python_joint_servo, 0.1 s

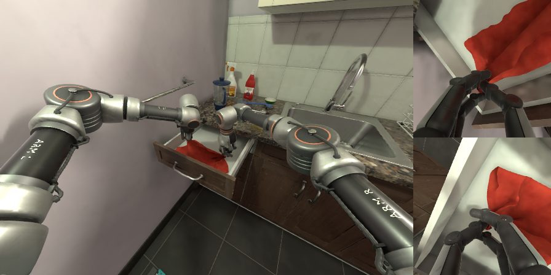R joints 91 -5 -108 33 -83 81 109, 704 -10 108, 9 -13 -99, -30 94 -15, 0, tips 0 2 141, 23 -12 140, 0 14 151, -23 -12 141. L joints 105 26 -116 90 81 -73 91, 728 223 173, 31 21 -93, -85 -39 -37, 0, tips 0 4 144, 23 6 144, 0 -11 149, -23 5 144. Torso joints 595. Base. Head 9 36. Camera 136 14 621, 80 13 -59, 16 -99 0
right.servo_j([1.591, -0.085, -1.892, 0.570, -1.446, 1.418, 1.909])
right.gripper.move(0.000)
right.move_thumb(0.000, 0.002, 0.141)
right.move_index(0.023, -0.012, 0.140)
right.move_middle(0.000, 0.014, 0.151)
right.move_ring(-0.023, -0.012, 0.141)
left.servo_j([1.826, 0.458, -2.031, 1.565, 1.417, -1.274, 1.580])
left.gripper.move(0.000)
left.move_thumb(0.000, 0.004, 0.144)
left.move_index(0.023, 0.006, 0.144)
left.move_middle(0.000, -0.011, 0.149)
left.move_ring(-0.023, 0.005, 0.144)
torso.move(0.595)
base.move(0.000, 0.000, 0.000)
head.move(0.165, 0.633)

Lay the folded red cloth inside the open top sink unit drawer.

right.servo_j([1.570, -0.106, -1.899, 0.515, -1.452, 1.408, 1.853])
right.move_thumb(0.000, 0.018, 0.131)
right.move_middle(0.000, -0.012, 0.140)
left.servo_j([1.816, 0.446, -2.035, 1.551, 1.401, -1.265, 1.568])
left.move_thumb(0.000, -0.005, 0.139)
left.move_middle(0.000, 0.004, 0.143)
left.move_ring(-0.023, 0.006, 0.143)
